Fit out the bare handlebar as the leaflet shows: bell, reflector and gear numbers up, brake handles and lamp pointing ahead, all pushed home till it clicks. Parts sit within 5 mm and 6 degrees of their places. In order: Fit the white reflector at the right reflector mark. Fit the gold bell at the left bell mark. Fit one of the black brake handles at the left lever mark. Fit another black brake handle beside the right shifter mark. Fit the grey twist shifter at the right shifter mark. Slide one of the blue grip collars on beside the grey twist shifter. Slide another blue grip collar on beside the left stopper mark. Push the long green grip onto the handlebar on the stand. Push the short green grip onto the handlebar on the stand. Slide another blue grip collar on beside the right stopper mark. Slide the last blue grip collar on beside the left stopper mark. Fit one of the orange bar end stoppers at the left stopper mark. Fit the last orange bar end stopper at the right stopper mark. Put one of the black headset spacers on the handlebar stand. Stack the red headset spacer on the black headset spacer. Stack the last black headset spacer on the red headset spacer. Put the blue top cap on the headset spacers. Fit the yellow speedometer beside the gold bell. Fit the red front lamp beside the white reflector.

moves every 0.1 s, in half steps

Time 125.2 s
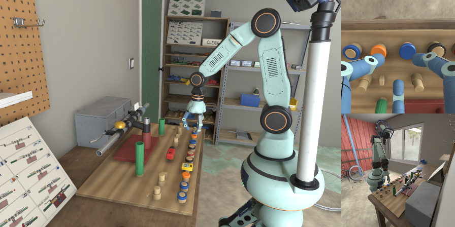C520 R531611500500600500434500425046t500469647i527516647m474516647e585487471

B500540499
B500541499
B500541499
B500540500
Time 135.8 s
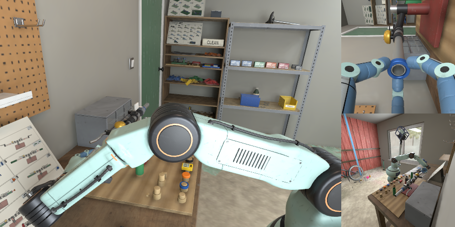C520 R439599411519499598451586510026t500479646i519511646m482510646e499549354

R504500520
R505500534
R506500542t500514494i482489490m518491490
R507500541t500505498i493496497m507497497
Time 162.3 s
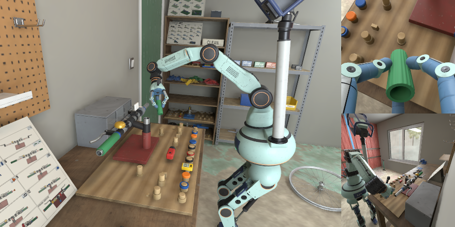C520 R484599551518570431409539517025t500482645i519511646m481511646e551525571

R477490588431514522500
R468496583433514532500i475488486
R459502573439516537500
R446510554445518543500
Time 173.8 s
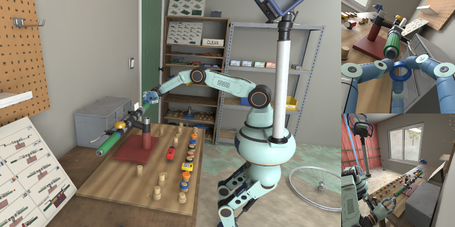C520 R465598564482500402402500518025t500484645i518510646m479512646e544557590

hold
R501500498t500511495i473492485m528491485
R505500494500502500500
R509500487498504499500
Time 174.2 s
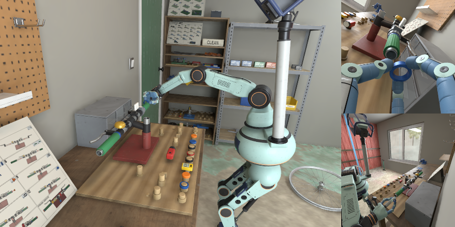C520 R465598564481500402402500519025t500484645i518510646m479512646e544556589

R512500476497506500500
R515500470499508502500
R514498475500508500500
R513500482t500510495
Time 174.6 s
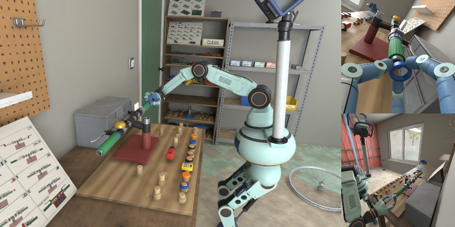C520 R468598558475499403403500525025t500484645i518510646m479512646e545547587

R505500491500502500500
R500500497500500500500
Rt500509496i473492485m529492484
hold
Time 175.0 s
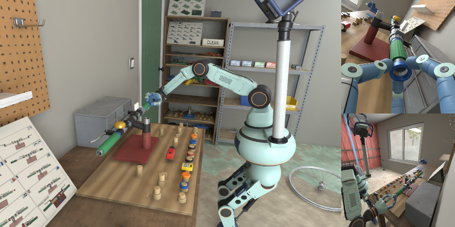C520 R468598557475499403403500525025t500484645i518510646m479512646e546546586

hold
hold
R500500497t500508496
R498500493
R498500490i472493485
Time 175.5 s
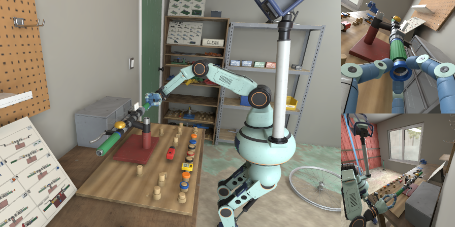C520 R468598556475499403403500525025t500484645i519510646m479512646e545546586

R499500489
R499500489t500506497i478494489m523494489
R498500490t500502499i492498497m508498497
R498500490t500499500i501500500m499500500
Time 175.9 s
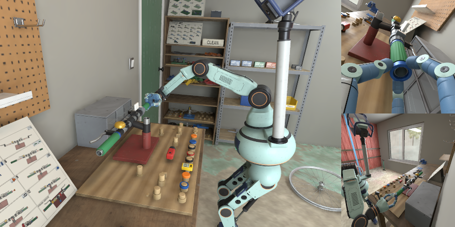C520 R468599554475499403403500525026t500483645i519511646m479512646e545545584

R498498493t500497500i502501500m498502500
R498498496t500495500i504502500m496502500
R500500497t500488501i507505500m493505500
hold
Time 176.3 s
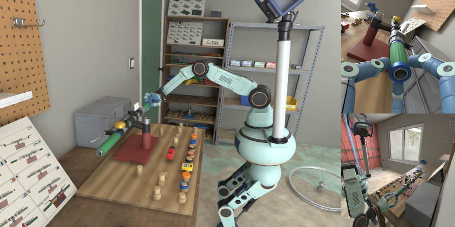C520 R468598553475499403403500525036t500477645i523513646m474514646e545545584

Rt500492501i504503500m498501500
Ri501501500m501499500
hold
R502500507
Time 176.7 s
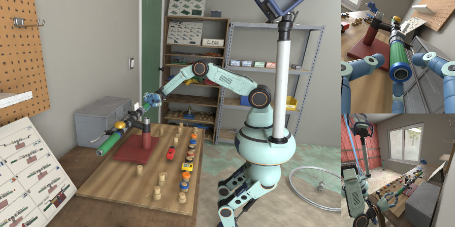C520 R468598553475499403403500525046t500469646i527516647m472516646e545545584

R505500515m501500500
R516500537507500501500
R530502557518500500500
R555502574540496500500
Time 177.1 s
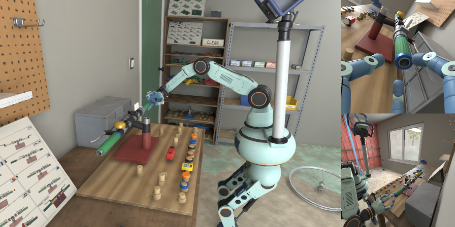C520 R473599562475508404403498525046t500469646i527516647m473516646e548542587

R577500582558490503500
R594498581571484506500
R604500573577480508500
R610498562576472510500
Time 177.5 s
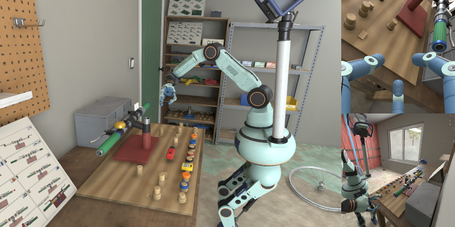C520 R491600577482549415402485512046t500469646i527516647m473516646e561521588

R614498555574466508500
R617502548573462510500
R621506540569456512500
R625512536566450509500
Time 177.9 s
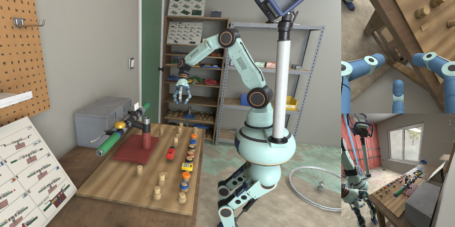C520 R521602590496588453407480469046t500469646i527516647m473516646e579501577

R622518533563448509500
R615528532559446508500
R607534531553446506500
R580530526541456504500
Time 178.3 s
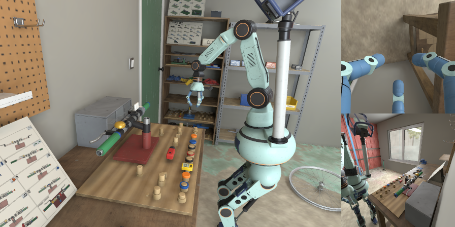C520 R545609598500600491428494431046t500469646i527516647m473516646e595489564

R549522516527472502500
R523512507514486499500
R506504502
hold
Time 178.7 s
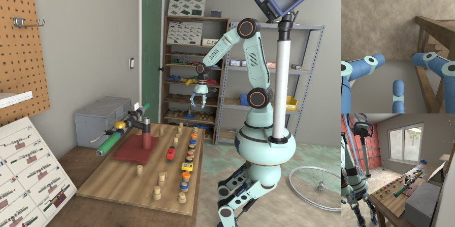C520 R550611600500600500434500425046t500469646i527516647m473516646e599488561

hold
hold
B500501500
B500503500
B500504500
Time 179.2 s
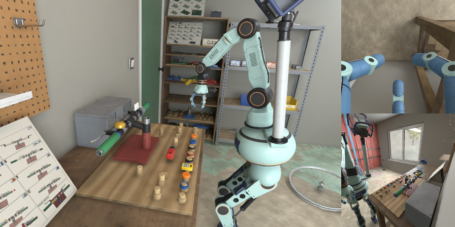C520 R550611600500600500434500425046t500469646i527516647m473516646e599488561

B500506500
B500508500
B500510500
B500512500
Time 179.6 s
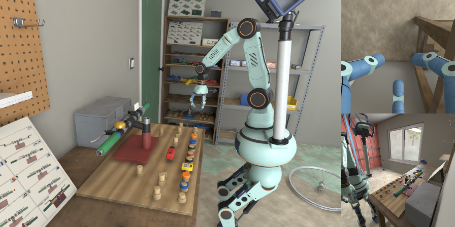C520 R549611597500600500434500425046t500469646i527516647m473516646e598488557

B500514500
B500516500
B500517500
B500519501
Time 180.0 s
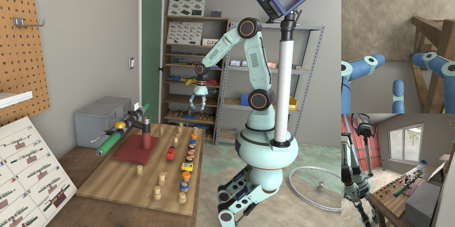C520 R548611590500600500434500425046t500469646i527516647m473516646e597488551

B500520501
B500522500
B500524500
B500525500
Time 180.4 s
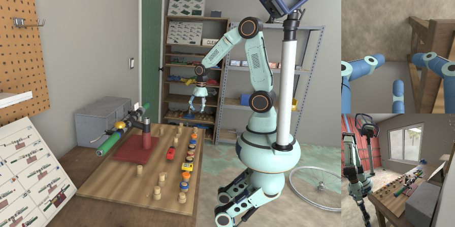C520 R546611581500600500434500425046t500469646i527516647m473516646e595488541

B500526500
B500528500
B500529500
B500531500
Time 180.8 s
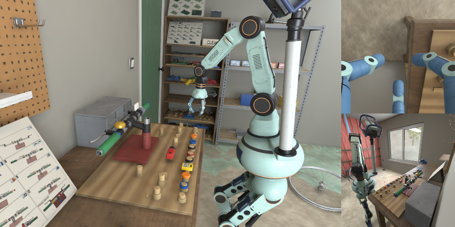C520 R544611570500600500434500424046t500469646i527516647m473516646e593488529

B500532501
B500533501
B499533500
B499534500
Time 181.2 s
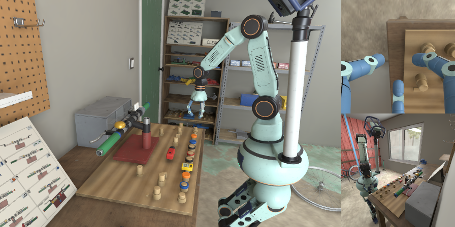C520 R541611555500600500435500424046t500469646i527516647m473516646e590488515

B500536500
B500537500
B500538501
B500538501
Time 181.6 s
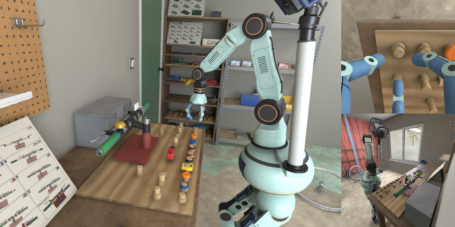C520 R538611540500600500435500424046t500469646i527516647m473516646e587488499

B500538500
B500539500
B500540500
B500541501
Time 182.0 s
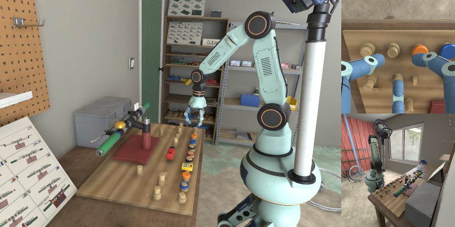C520 R535611521500600500435500424046t500469646i527516647m473516646e584488483

B500541501
B500541500
B500540500
B500540500
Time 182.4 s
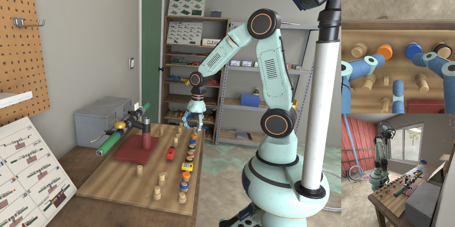C520 R531611503500600500435500424046t500469646i527516647m473516646e581488465

B500540501
B500540501
B500540500
B500539500
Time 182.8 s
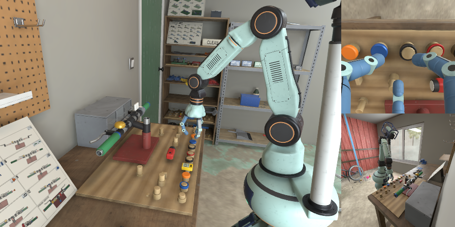C520 R528611488500600500435500424046t500469646i527516647m473516646e578488447

B499539500
B499539500
B500539500
B500538501
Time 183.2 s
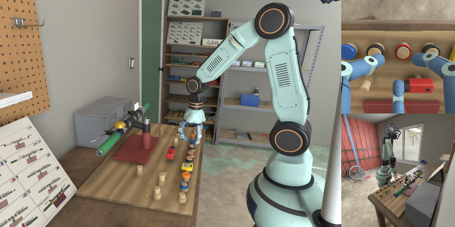C520 R525611468500600500435500424046t500469646i527516647m473516646e575488430

B500536501
R502500501 B500536500
B500535500
B500534500
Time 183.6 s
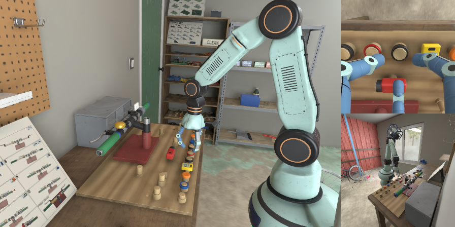C520 R522611453500600500435500424046t500469646i527516647m473516646e572488415

B500533501
B500532501
B500531500
B500529500
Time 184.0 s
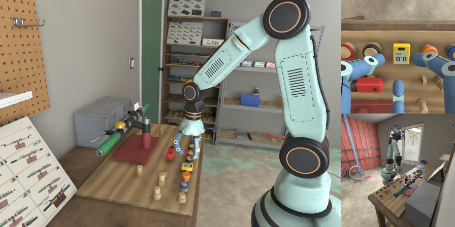C520 R519611439500600500435500424046t500469646i527516647m473516646e569488401

B500527500
B500527500
B500526500
B500524501
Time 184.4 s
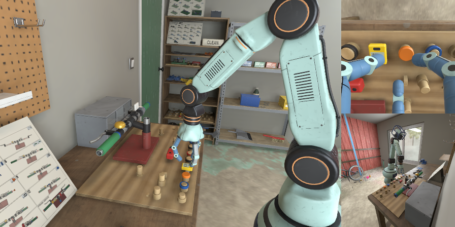C520 R517611427500600500435500424046t500469646i527516647m473516646e567488389

B500522501
B500521500
B500519500
B500517500
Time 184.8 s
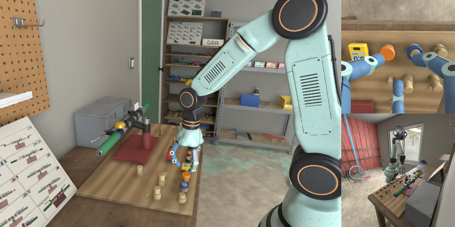C520 R516611418500600500435500424046t500469646i527516647m473516646e565488380

B500515500
B500514500
B500512500
B500511500
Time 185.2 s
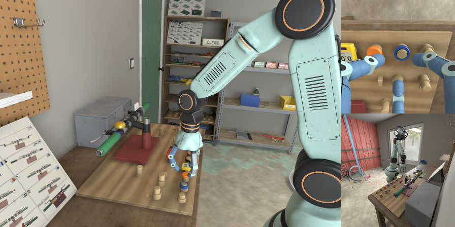C520 R515611412500600500435500424046t500469646i527516647m473516646e564488374

B500509500
B500507500
B500505500
hold
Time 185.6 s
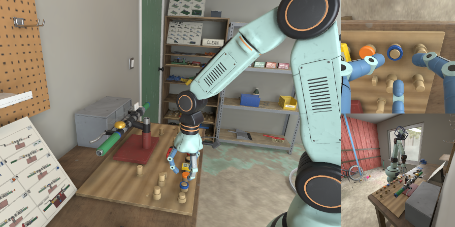C520 R514611409500600500435500424046t500469646i527516647m473516646e564488371

hold
hold
hold
hold
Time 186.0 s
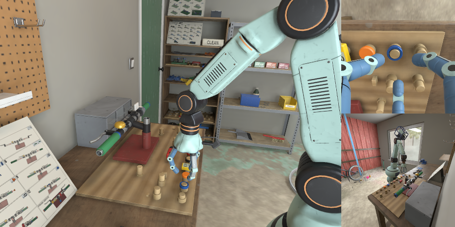C520 R514611409500600500435500424046t500469646i527516647m473516646e564488371

R499512502
R500528506
R501546508500502500500
R501558508
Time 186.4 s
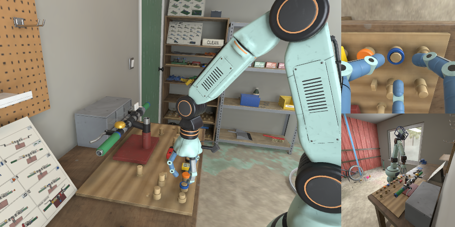C520 R514615409500600500435500424046t500469646i527516647m473516646e560490374

R500550506
R499536504t500504500i496497500m504498500
R499522502
R500512500t500504500i496497500m504497500
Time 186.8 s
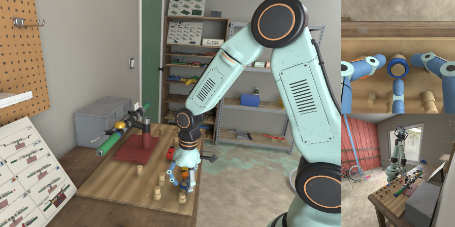C520 R514626410500600500435500424040t500472646i525514647m476514646e554493378

Rt500504500i496498500m504497500
Rt500504500i496498500m504497500
Rt500504500i496498500m504498500
Rt500504500i496498500m504498500
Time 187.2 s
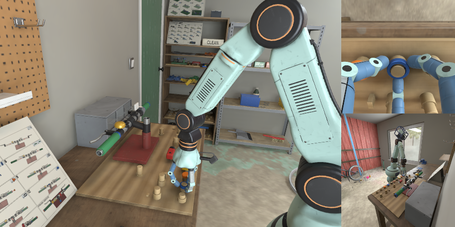C520 R514626410500600500435500424031t500477646i521512647m480512647e554493378

Rt500501500i498499499m501499499
Rt500507497i490494495m510494495
Rt500514493i481489489m519489489
Rt500519491i476486486m524487486
